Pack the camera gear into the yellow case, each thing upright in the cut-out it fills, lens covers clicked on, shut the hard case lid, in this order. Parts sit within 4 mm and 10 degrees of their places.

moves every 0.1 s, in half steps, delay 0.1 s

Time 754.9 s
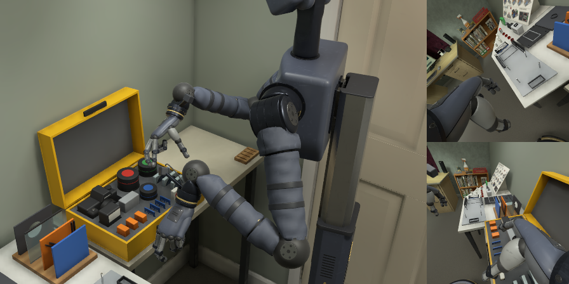C532 R462751642524586454409503459096t515488623i523602625m506606625r490541566l479539559e536742710 L472766552507599509562488578069t515495625i524411625m507411625r490459566l479461560e548742525

R438458531525484523500e435438531
R438458531524484521500e440434531
R438458534524484521500
R439460529524484521500
R439460529525486523500
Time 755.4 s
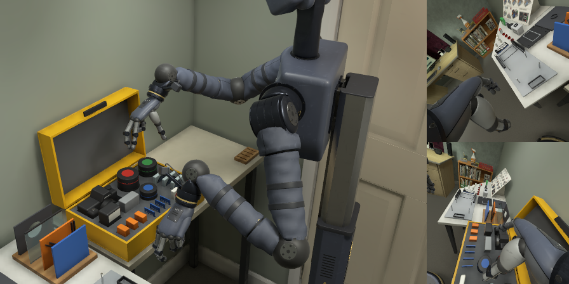C532 R445741651511597478416497445096t515488623i523602625m506606625r490541566l479539559e521727715 L472766552507599509562488578069t515495625i524411625m507411625r490459566l479461560e548742525

R439460529525484523500
R440460531525484523500
R440460531524484521500
R440460531524484521500
R440460531525484523500
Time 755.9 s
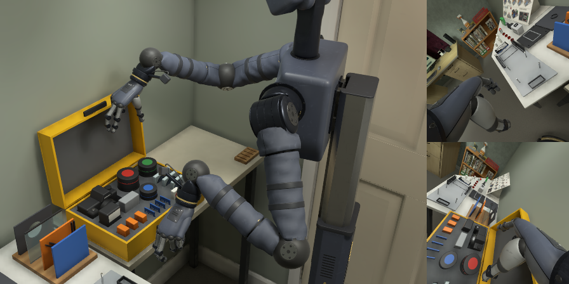C532 R427730661492600501427495432096t515488623i523602625m506606625r490541566l479539559e511713714 L472766552507599509562488578069t515495625i524411625m507411625r490459566l479461560e548742525

R440462531525484523500
R440462531524484521500
R443464531524484521500
R452470525521488518500
R462476521515490516500
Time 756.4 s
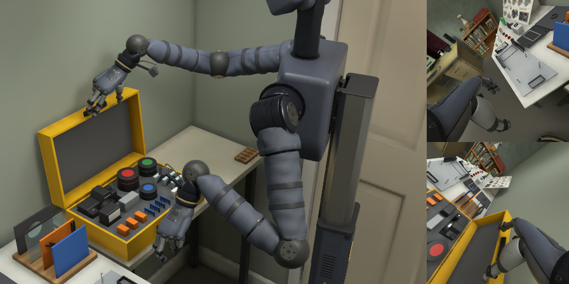C532 R411720669472594521438499422096t515488623i523602625m506606625r490541566l479539559e504702712 L472766552507599509562488578069t515495625i524411625m507411625r490459566l479461560e548742525

R474482514511492511500
R483488508507496507500
R493496504504498504500
R497498503
hold
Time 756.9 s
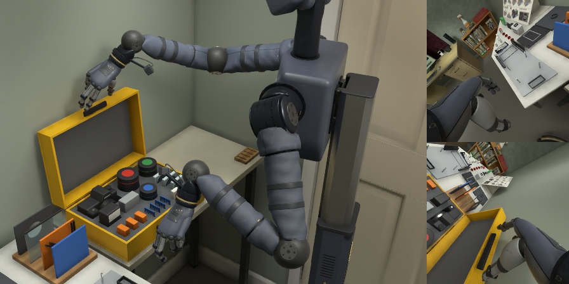C532 R407718672466591525441500419096t515488623i523602625m506606625r490541566l479539559e503699711 L472766552507599509562488578069t515495625i524411625m507411625r490459566l479461560e548742525

hold
hold
hold
hold
R500500500
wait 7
R499506501
R496512501
R494516503
R494516506
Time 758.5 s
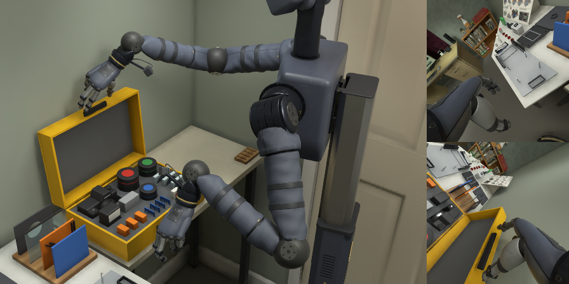C532 R406719672466591525441500419096t515488623i523602625m506606625r490541566l479539559e503700710 L472766552507599509562488578069t515495625i524411625m507411625r490459566l479461560e548742525

R494520506
R494520506
R494518506
R496512504
R496508501
